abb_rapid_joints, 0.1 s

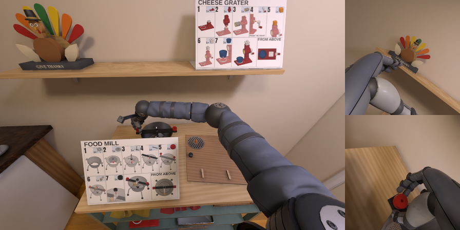R joints 86 21 -92 75 61 -59 47, 675 -41 174, -1 -1 -100, 96 27 -1, 34, tips 15 22 124, 24 71 125, 6 72 126, -10 41 66, -21 39 59. L joints 17 47 55 140 83 -74 80, 373 329 550, 59 -80 -10, -78 -53 -34, 96, tips 15 12 123, 21 -106 124, 4 -106 125, -13 -107 122, -28 -104 102. Torso joints 797. Base. Camera 131 -34 645, 75 -31 -58, -39 -92 0
T_ROB_R: MoveAbsJ [85.8,20.7,-91.8,75.3,60.9,-58.8,47.2], vmax, fine, tool0;
T_ROB_R: g_MoveTo 34.3;
T_ROB_R: Set_thumb [14.7,22.1,124.4];
T_ROB_R: Set_index [24.2,71.1,125.2];
T_ROB_R: Set_middle [6.5,71.7,125.6];
T_ROB_R: Set_ring [-9.8,40.6,66.2];
T_ROB_R: Set_little [-21.4,39.0,59.3];
T_ROB_L: MoveAbsJ [16.7,46.8,55.0,139.8,82.9,-74.4,79.9], vmax, fine, tool0;
T_ROB_L: g_MoveTo 96.0;
T_ROB_L: Set_thumb [15.0,12.0,123.1];
T_ROB_L: Set_index [21.1,-105.6,124.2];
T_ROB_L: Set_middle [4.0,-106.2,125.3];
T_ROB_L: Set_ring [-12.6,-106.9,121.5];
T_ROB_L: Set_little [-28.1,-104.4,102.2];
Set_torso [796.8];
Set_base [0.0,0.0,0.0];

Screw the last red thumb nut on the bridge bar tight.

T_ROB_R: MoveAbsJ [84.8,22.6,-90.3,71.0,76.8,-50.4,16.0], vmax, fine, tool0;
T_ROB_R: g_MoveTo 34.1;
T_ROB_R: Set_thumb [14.6,22.3,124.4];
T_ROB_R: Set_index [24.2,70.9,125.2];
T_ROB_R: Set_middle [6.4,71.7,125.6];
T_ROB_R: Set_ring [-9.8,40.6,66.5];
T_ROB_R: Set_little [-21.3,39.0,58.9];
T_ROB_L: MoveAbsJ [16.4,46.3,55.2,140.0,82.8,-74.5,79.5], vmax, fine, tool0;
Set_torso [799.2];
Set_base [-0.1,0.0,0.0];
